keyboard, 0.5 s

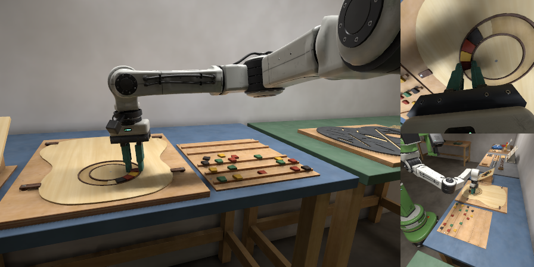R -165 272 632, 9 100 1, -99 9 -7, 22. Base. Camera 295, 1 27 96, 100 -4 0

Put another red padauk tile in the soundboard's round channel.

> d2 f1 s1 e1 j4 x9
